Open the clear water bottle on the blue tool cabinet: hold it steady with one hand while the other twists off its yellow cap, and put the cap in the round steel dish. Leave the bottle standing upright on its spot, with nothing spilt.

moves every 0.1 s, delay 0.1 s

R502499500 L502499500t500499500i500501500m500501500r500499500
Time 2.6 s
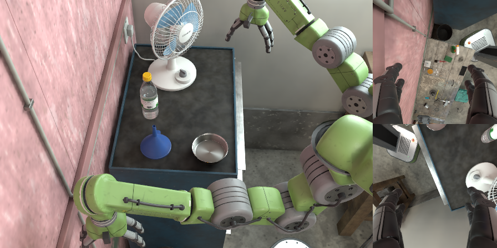C552 R555727521499600500409499542126t518426647i518574647m482574647r482426647e608692473 L453747348497600502599503515126t518574647i518426647m482426647r482574647e525711356

R498500499501494502500t500505500i500495500m500495500r500505500 L502497508500508501500t500494500i500506500m500506500r500494500
R492500497503484505500 L501493521501520501500t500488500i500512500m500512500r500488500e502491509
R486501495506474507500 L502489534501532502500t500489500i500512500m500512500r500488500
R482502495509467508500t500503500i500496500m500496500r500504500 L505487544501541502500t500491500i500511500m500511500r500489500
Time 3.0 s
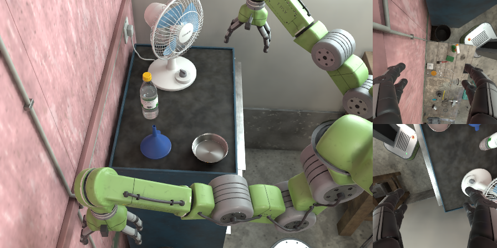C552 R551727520492600504403492521121t518431647i518569647m482569647r482431647e608696472 L452744356496600504599504488110t518563647i518437647m482437647r482563647e527708360

R480504494511464508500t500503500 L507487548500546503500t500494500i500511500m500511500r500489500
R479503494513464508500t500503501i500494501m500494501r500506501e498515496 L507485549500548504500t500495500i500511500m500511500r500489500e503493519
R479504493515463507500t500517503i500474503m500474503r500526503e499522490 L508484549501549504500t500495500i500511500m500511500r500489500
R480503492516464506500t500502501i500495501m500495501r500505501e499515495 L509483547501548504500t500493500i500511500m500511500r500489500e501494518
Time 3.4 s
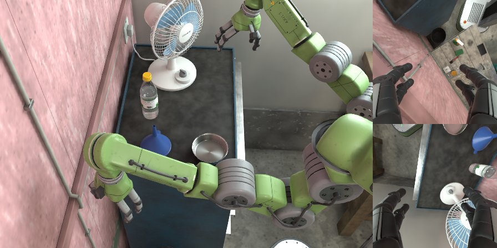C552 R543728518479597512406483472113t518435647i518564648m482564648r482436648e608702469 L454739375495600506574508433092t518556647i518448647m482448647r482552647e529705366

R480504491517464505500t500514501i500480501m500480501r500520501e501507494 L510483545500549504500t500492500i500511500m500511500r500489500e501496518
R481503491519465505500t500491497i500514497m500514497r500486497e503502492 L512483544500550505500t500491500i500505500m500505500r500495500e502495518
R483505490521465504500e505505491 L514485544500550506500t500491500i500505500m500505500r500495500e504495517
R484505490522466503500 L515485543499549506500t500491500i500504500m500504500r500496500e504495518
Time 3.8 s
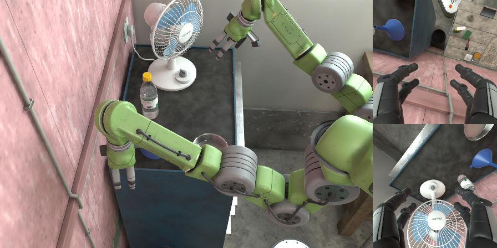C552 R532731515462590522441494420104t518438647i518558648m482558648r482442648e611709461 L458732397494599510499510401071t518545647i518459647m482459647r482541647e531702375

R484505490524468503500e504512492 L515485542499549507500t500502500i500503500m500503500r500497500e503495518
R483505490525468502500e505507491 L516485542499550507500t500491499i500519497m500519497r500481497e503495517
R483503490526469500500 L516484541498550507500t500497500i500501500m500501500r500499500e504494517
R483505489527471500500e504509492 L518484541498550508500t500488499i500513498m500513498r500487498e504494518
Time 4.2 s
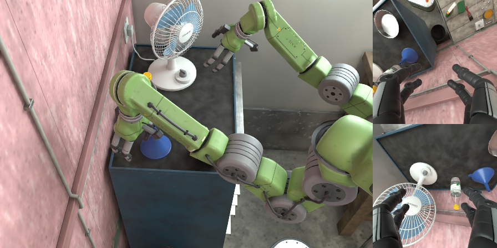C552 R524732512448579531485527405114t518434646i518565647m482565647r482435647e615715454 L464726416492599513431504427051t518538647i518470646m482470646r482530646e533700383

R483504489528472499500 L518484540498550508500t500501500i500492501m500492501r500508501e504494517
R484503490530473498500e505509493 L518483539498550509500t500501500e503494517
R484504490531474497500e504507494 L519484538498550509500t500504500i500491501m500491501r500509501e504495517
R484503490531475497500 L520484537498549510500e505494517
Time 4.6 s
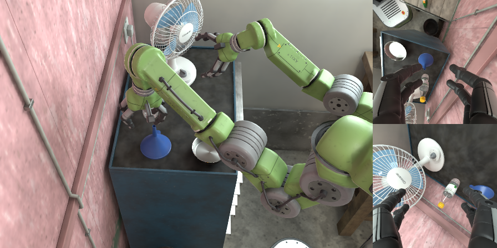C552 R515733509436566538523564427115t518434646i518565647m482565647r482435647e618719449 L470719434490598515401491494058t518537647i518464647m482464647r482536647e535696390

R484504490532477496500 L521485536497549510500e506494517
R483503491534479495500e501508496 L520484535497549511500e505494518
R483502490534480495500 L520484535496549511500e505493517
R483502489535481495500 L521485535496549512500e505494518
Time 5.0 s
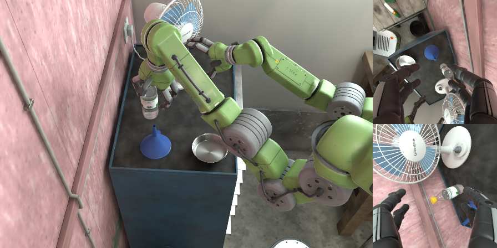C552 R506733505426551545545586477115t518434646i518565647m482565647r482435647e620723445 L478713450487598518424479562060t518538646i518462647m482462647r482538647e538693397

R483503489536483494500 L522484535496550512500e506494518
R483501490537485493500 L523484534496549512500e507492518
R483500490537487493500 L523484534496549513500e507492518
R483500489537488492500 L522485533496549514500e507492518
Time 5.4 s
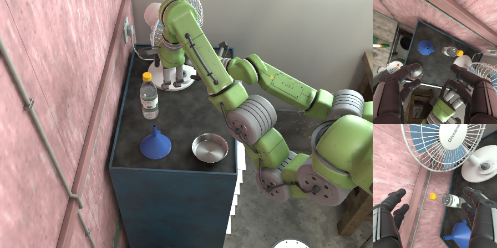C552 R497733500420533550553577535115t518434646i518565647m482565647r482435647e620728442 L487706465485596521491477597060t518538646i518462647m482462647r482538647e541689404

R483499490538490492500 L522484533495549514500e506492519
R482498491539492492500e494506499 L523484533495549514500e506492520
R482498491538494492500e494504500 L523485533495548514500e506492520
R483496490536495492500 L521485532495545514500e507489518
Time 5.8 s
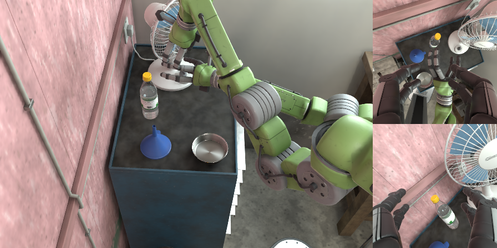C552 R489732495416513552553537576115t518434646i518565647m482565647r482435647e616730441 L496700480482595526561490578060t518538646i518462647m482462647r482538647e544685413

R485497491531497493500e492507500 L518488527496538513500e505492517
R489497493524499495500e493503500 L515490521497530510500e504494514
R494497496515499497500 L510493512499519506500
R498499497507500499500 L505497504
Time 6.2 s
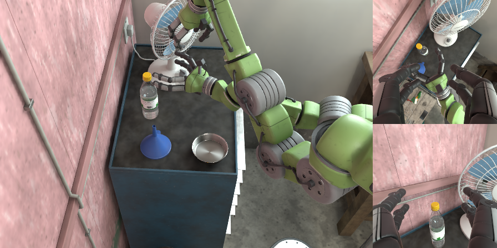C552 R483731492415501552552503585115t518434646i518565647m482565647r482435647e612732440 L502696490481594529590505543060t518538646i518462647m482462647r482538647e546681418

hold
L501499498500500500500
hold
hold
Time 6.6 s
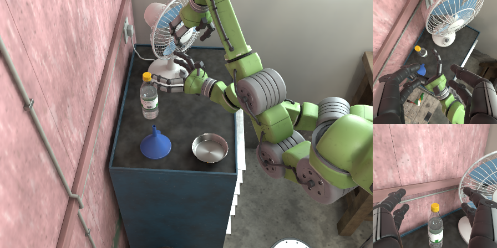C552 R483731492415500553553501585115t518434646i518565647m482565647r482435647e612733440 L502696490481594529590505542060t518538646i518462647m482462647r482538647e546681418

hold
R502498500
R503498500 L503498499
hold
hold
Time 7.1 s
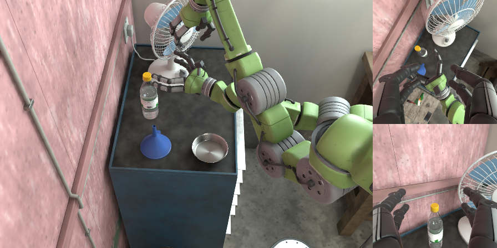C552 R483731492415500553553502585115t518434646i518565647m482565647r482435647e612733440 L502696490481594529590505542060t518538646i518462647m482462647r482538647e547681418

hold
hold
R501501499 L501501499
R502505499e499506501 L501506499e499507501
R502511499e499512501 L502512499e499514501
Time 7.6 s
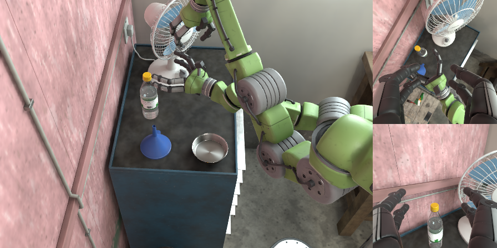C552 R483732492415500553553502585115t518434646i518565647m482565647r482435647e612733440 L502696490481594529590505542060t518538646i518462647m482462647r482538647e547681418

R501518500e499518501 L502519499e499519501
R501523500e498522501 L502524499e499524501
R501525500e499524501 L501525499e499525501
R501524499e499524501 L501523499e499524501
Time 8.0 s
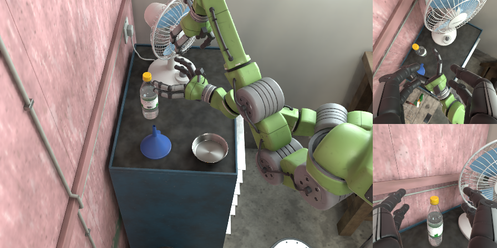C552 R484742492415500553553501585115t518434646i518565647m482565647r482435647e612743440 L502707490481594529590505542060t518538646i518462647m482462647r482538647e547692418

R501522499e499523501 L501522499e499523501
R502521499e499523501 L502521499e499522501
R502522499e499523501 L502522499e499523501
R502521499e499522501 L502521499e499523502
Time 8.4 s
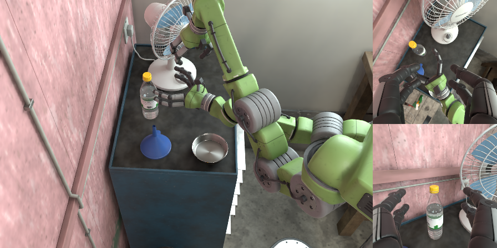C552 R484752492415500553553502585115t518434646i518565647m482565647r482435647e612753440 L502717490481594529590505542060t518538646i518462647m482462647r482538647e547702418

R501522500e499522501 L501522499e499523501
R501520500e498522501 L501520499e499521501
R501520499e499521501 L501520499e499521501
R501519499e499520501 L502519499e499521501
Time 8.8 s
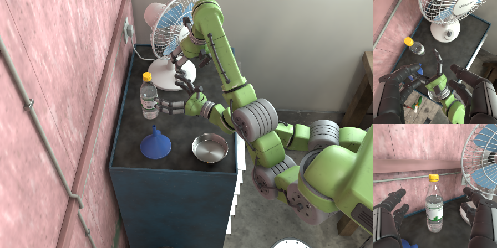C552 R484761492415500553553502585115t518434646i518565647m482565647r482435647e612762440 L502726490481594529590505542060t518538646i518462647m482462647r482538647e547711418

R501520499e499521501 L502520499e499522501
R502519500e499521501 L502520499e499521501
R502516500e499518501 L501516499e499517501
R501510499e498513502 L501510499e498512502
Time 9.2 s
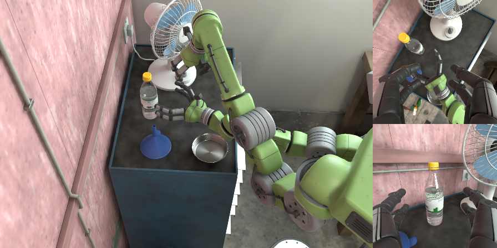C552 R484769492415500553553502585115t518434646i518565647m482565647r482435647e612769440 L502734490481594529590505542060t518538646i518462647m482462647r482538647e547718418

R501504499 L501504499e499506502
hold
Re498500502 Le499501502
hold
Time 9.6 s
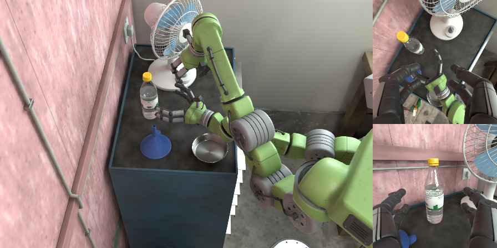C552 R484771492415500553553502585115t518434646i518565647m482565647r482435647e612773440 L502735489481594529590505542060t518538646i518462647m482462647r482538647e546721418

hold
R494501504t500505500i500497500m500497500r500503500
R486502508t500507500i500491500m500491500r500509500
R479502512i500495500m500495500r500505500
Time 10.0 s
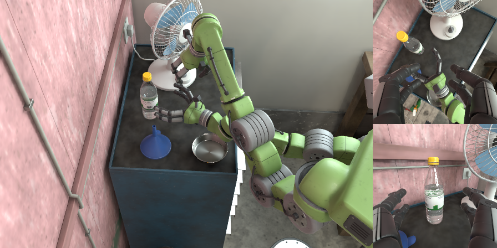C552 R480771494415500553553501585107t518438646i518562647m482562647r482438647e609773441 L502735489481594529590505542060t518538646i518462647m482462647r482538647e546721418

R476503513i500495500m500495500r500505500
R476504514i500496500m500496500r500504500
R477504514t500502500
R477505515t500503500
